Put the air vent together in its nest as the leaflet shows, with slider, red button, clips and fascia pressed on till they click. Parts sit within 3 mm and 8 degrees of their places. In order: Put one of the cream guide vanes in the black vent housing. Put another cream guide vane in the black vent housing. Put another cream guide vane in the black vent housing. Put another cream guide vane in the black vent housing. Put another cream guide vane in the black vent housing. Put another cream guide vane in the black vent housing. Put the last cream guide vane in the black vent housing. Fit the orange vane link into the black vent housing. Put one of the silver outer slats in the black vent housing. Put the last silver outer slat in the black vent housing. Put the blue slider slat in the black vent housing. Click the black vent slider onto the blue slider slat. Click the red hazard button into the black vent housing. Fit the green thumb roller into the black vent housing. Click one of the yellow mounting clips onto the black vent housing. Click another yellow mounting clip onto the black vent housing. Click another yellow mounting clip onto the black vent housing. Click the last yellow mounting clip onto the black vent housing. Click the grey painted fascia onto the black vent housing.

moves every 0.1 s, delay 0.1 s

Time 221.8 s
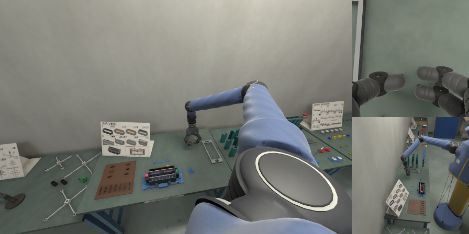C537 R542705431510596472402505481014t500481658i515518659m485518660e603562394

R531514528501496498500
R520513518501497499500
R510507508
hold
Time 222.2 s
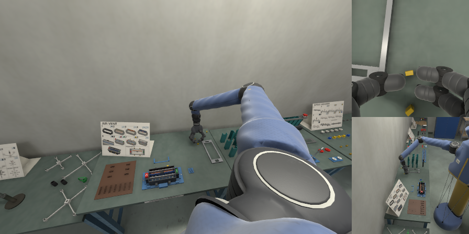C537 R552710440512595472403506477014t500481658i515518659m485518660e600565395

hold
hold
R499505498501500499500e491502504
R499511497
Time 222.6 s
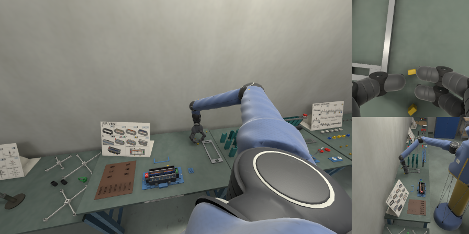C537 R552711440513596474403506477014t500481658i515518659m485518660e600564395

R499511498
R500508498
hold
hold
